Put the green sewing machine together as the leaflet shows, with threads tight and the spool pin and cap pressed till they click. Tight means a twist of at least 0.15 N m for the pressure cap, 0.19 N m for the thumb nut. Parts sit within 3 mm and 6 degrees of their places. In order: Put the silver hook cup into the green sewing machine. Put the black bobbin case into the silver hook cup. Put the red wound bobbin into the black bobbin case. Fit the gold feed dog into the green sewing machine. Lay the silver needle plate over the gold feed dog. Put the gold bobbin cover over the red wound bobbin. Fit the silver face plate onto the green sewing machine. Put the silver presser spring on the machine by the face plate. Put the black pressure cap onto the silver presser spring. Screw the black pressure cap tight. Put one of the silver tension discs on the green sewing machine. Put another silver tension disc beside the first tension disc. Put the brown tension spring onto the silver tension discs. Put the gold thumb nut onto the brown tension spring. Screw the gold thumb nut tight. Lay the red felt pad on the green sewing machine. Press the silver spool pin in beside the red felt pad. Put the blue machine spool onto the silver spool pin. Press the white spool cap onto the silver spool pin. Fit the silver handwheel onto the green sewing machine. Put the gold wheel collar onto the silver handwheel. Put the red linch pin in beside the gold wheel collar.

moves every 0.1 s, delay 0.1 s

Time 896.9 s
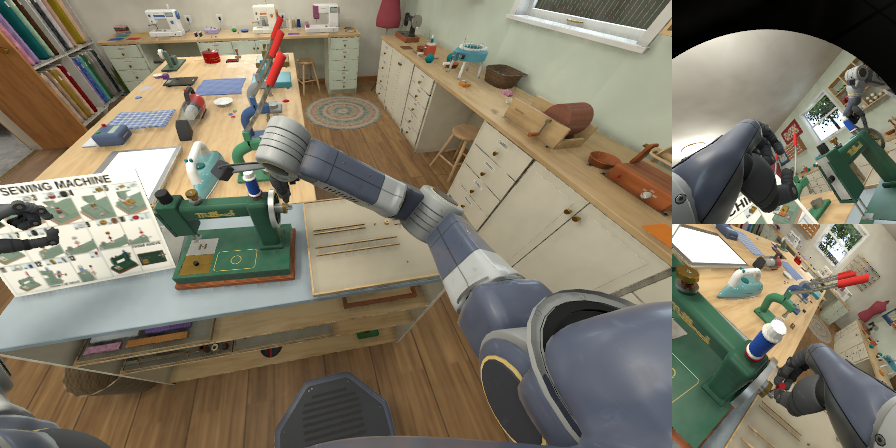C549 R469595354500600506469495595002t515538624i524556625m506556625r490543556l478542551e548582325 L359588326568541561471591471012t517472606i517434608m506457574r490460566l479461559e380584256 E489550

R501500499
R501501499
R502502499
R502502500
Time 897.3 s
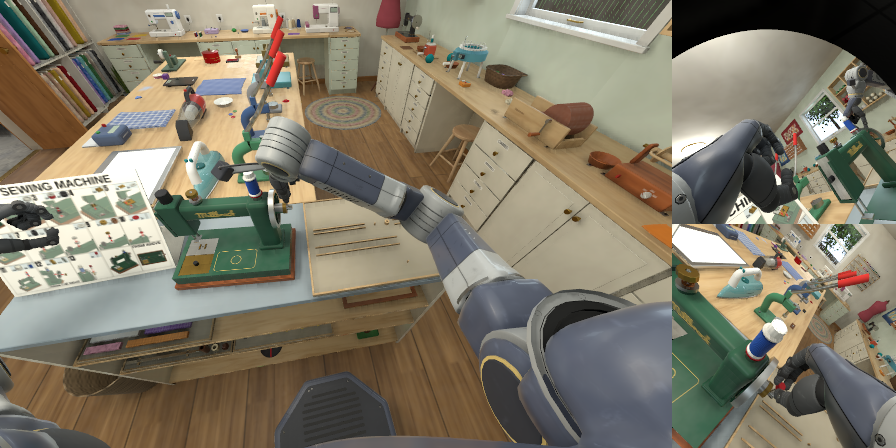C549 R469596354500600506469495595002t515538624i524556625m506556625r490543556l478542551e548582325 L359588326568541561471591471012t517472606i517434608m506457574r490460566l479461559e380584256 E489550

R501502500
R501502499
hold
R501501499
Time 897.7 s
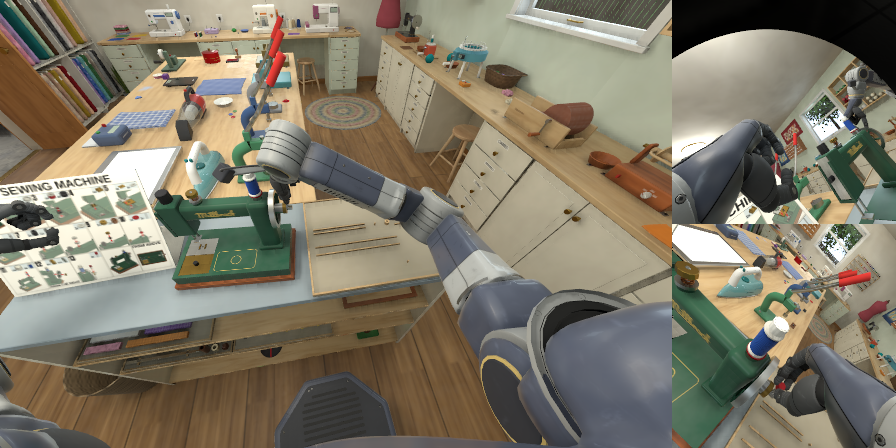C549 R469597355500600506469495595002t515538624i524556625m506556625r490543556l478542551e548583325 L359588326568541561471591471012t517472606i517434608m506457574r490460566l479461559e380584256 E489550

hold
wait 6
R502500499
R503501500
R503502500
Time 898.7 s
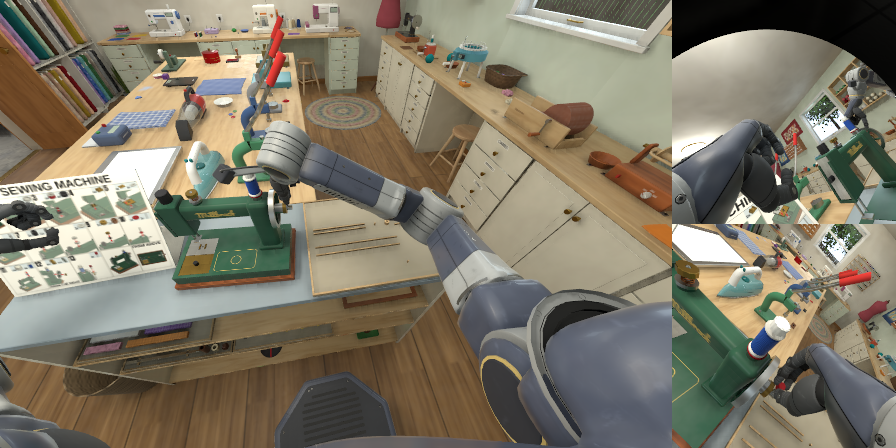C549 R469597355500600506469495595002t515538624i524556625m506556625r490543556l478542551e548583325 L359588326568541561471591471012t517472606i517434608m506457574r490460566l479461559e380584256 E489550

hold
R502501500
R502502500
R502502499
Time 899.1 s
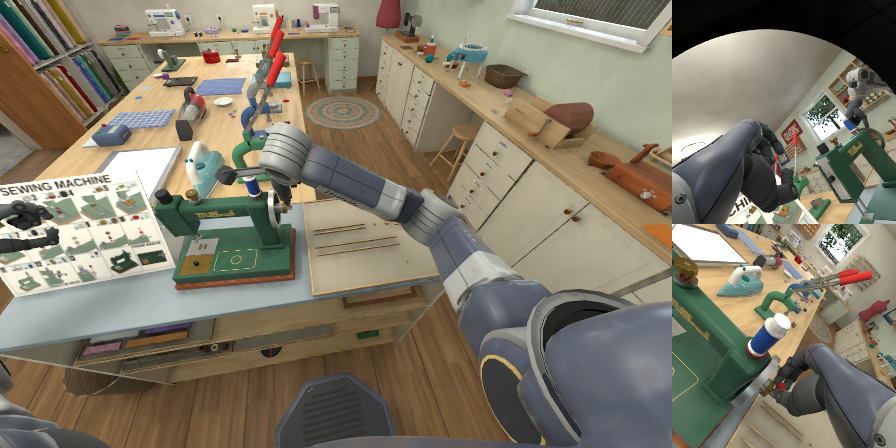C549 R470598355500600506469495595002t515538624i524556625m506556625r490543556l478542551e549584325 L359588326568541561471591471012t517472606i517434608m506457574r490460566l479461559e380584256 E489550

R502502499
hold
R502501498
hold
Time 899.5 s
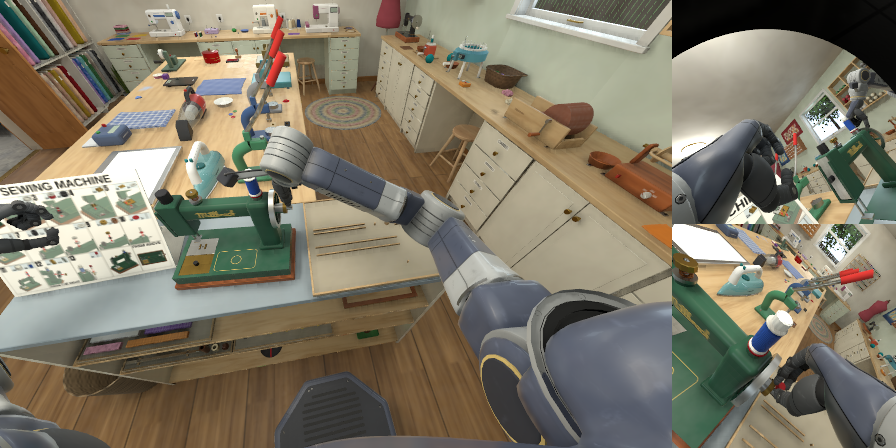C549 R470599355500600506469495595002t515538624i524556625m506556625r490543556l478542551e549584324 L359588326568541561471591471012t517472606i517434608m506457574r490460566l479461559e380584256 E489550

hold
hold
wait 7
R502499499
hold
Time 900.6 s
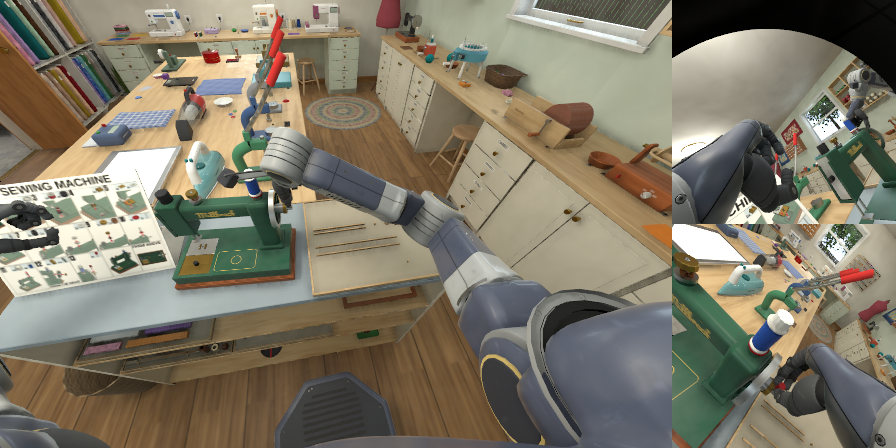C549 R470600355500600506469495595002t515538624i524556625m506556625r490543556l478542551e549584324 L359588326568541561471591471012t517472606i517434608m506457574r490460566l479461559e380584256 E489550

hold
R502500499
R501501500
hold
R501501499
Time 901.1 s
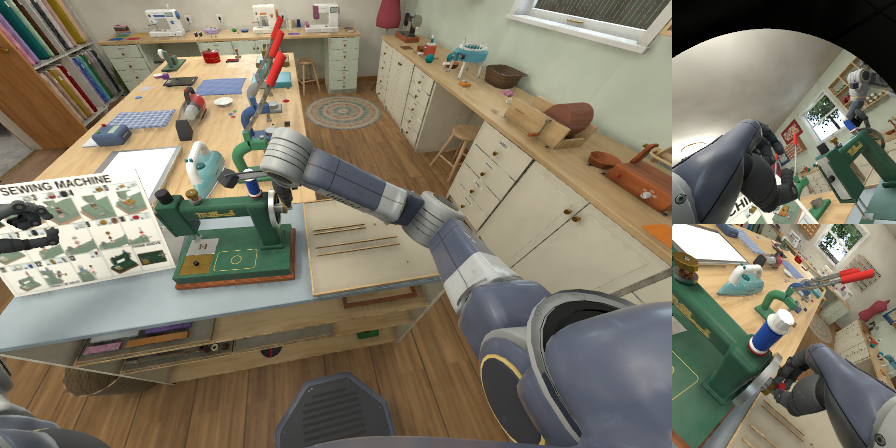C549 R470600355500600506469495595002t515538624i524556625m506556625r490543556l478542551e549585324 L359588326568541561471591471012t517472606i517434608m506457574r490460566l479461559e380584256 E489550

hold
hold
R502500499
hold
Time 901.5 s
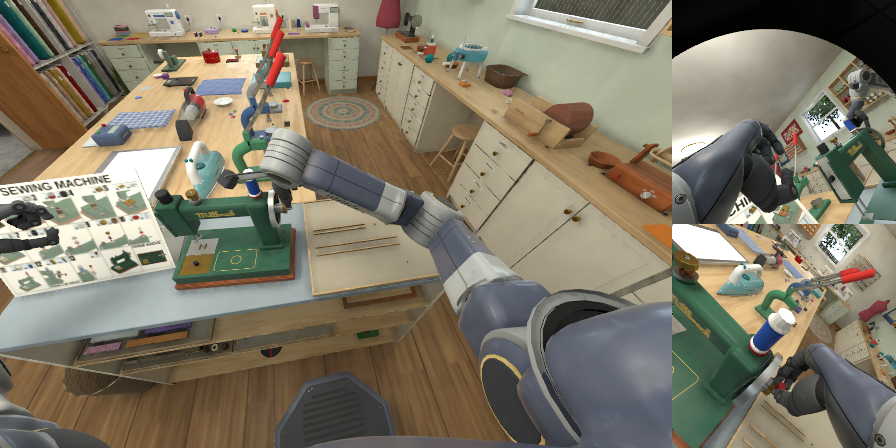C549 R470600355500600506469495595002t515538624i524556625m506556625r490543556l478542551e549585324 L359588326568541561471591471012t517472606i517434608m506457574r490460566l479461559e380584256 E489550

hold
hold
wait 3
Rt501507498i499495498m500496498
Rt499500500i500499500m500499500
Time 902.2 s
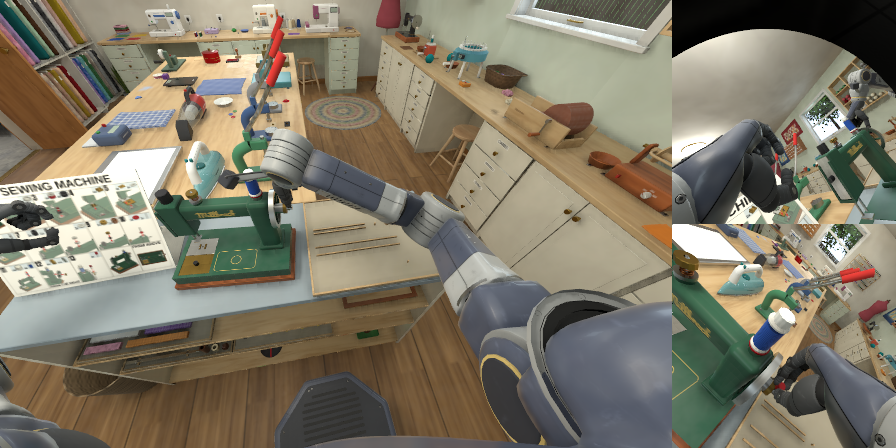C549 R470600355500600506469495595002t515538624i524556625m506556625r490543556l478542551e550585324 L359588326568541561471591471012t517472606i517434608m506457574r490460566l479461559e380584256 E489550

Rt500498500i500502500m500502500
Rt500498500i500503500m500503500
Rt500497500i500504500m500504500
Rt500492500i500508500m500508500r500499502l500499501
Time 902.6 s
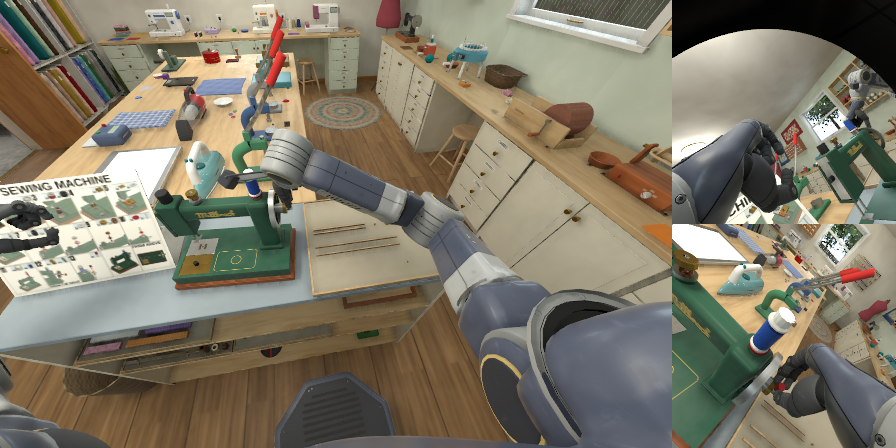C549 R470600355500600506469495595008t515535624i524558625m506559625r490543556l478542551e549585324 L359588326568541561471591471012t517472606i517434608m506457574r490460566l479461559e380584256 E489550

Rt500491500i500508500m500508500r500497503l501497503
Rr500498506l500499504
Rr500499504l500499503
Rr500500503l500499506
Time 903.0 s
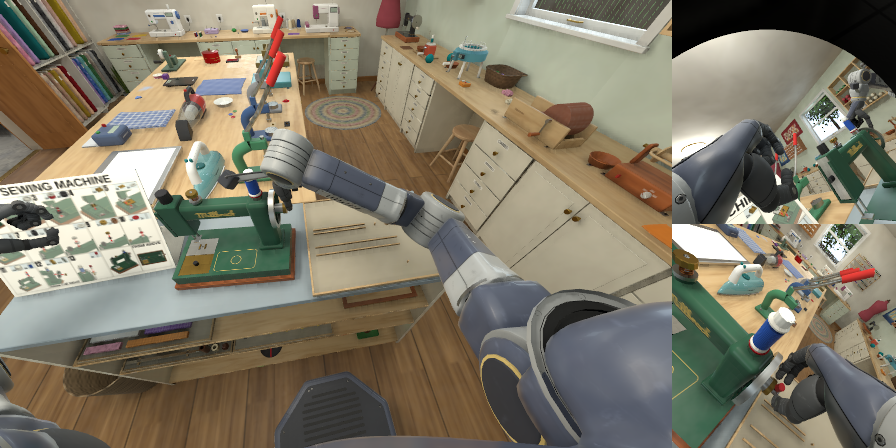C549 R470600355500600506469495595025t514527624i524567625m506567625r490540560l478540554e549585324 L359588326568541561471591471012t517472606i517434608m506457574r490460566l479461559e380584256 E489550

Rr500500502
Rr500500502
Rr500500502
Rr500500502
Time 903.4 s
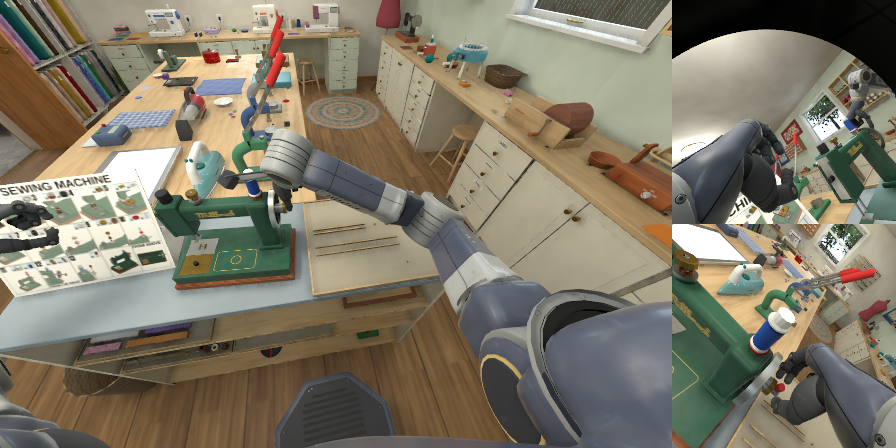C549 R470600355500600506469495595026t514526624i524567625m506567625r490540565l478539559e549585324 L359588326568541561471591471012t517472606i517434608m506457574r490460566l479461559e380584256 E489550

Rr500500502
Rr500500502
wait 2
R501497499
R501494498
R501491499e499492503
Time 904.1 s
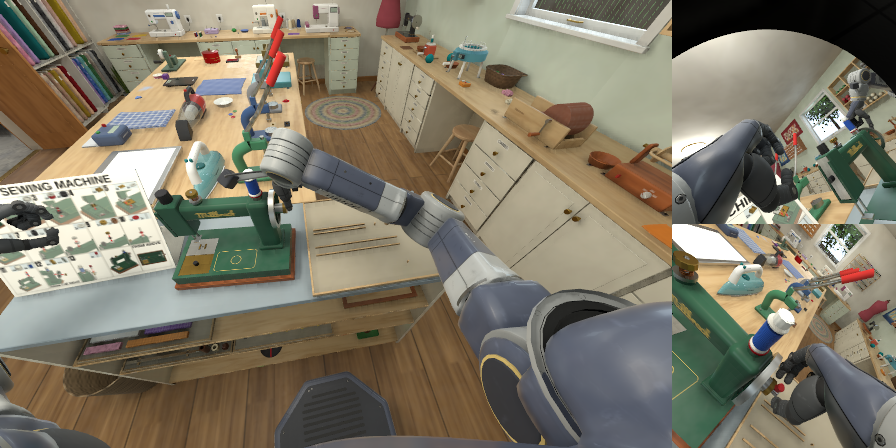C549 R470600355500600506469495595026t514526624i524567625m506567625r490540566l478539559e549585324 L359588326568541561471591471012t517472606i517434608m506457574r490460566l479461559e380584256 E489550

R502488500
R505486499
R509486496
R518489494
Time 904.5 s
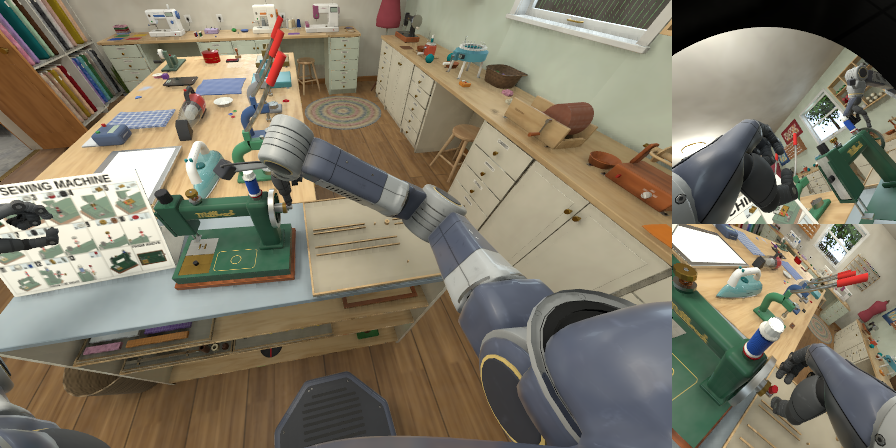C549 R472594354500600506469495595026t514526624i524567625m506567625r490540566l478539559e550581326 L359588326568541561471591471012t517472606i517434608m506457574r490460566l479461559e380584256 E489550

R525491492
R530492491
R532491491
R530492491e522500497
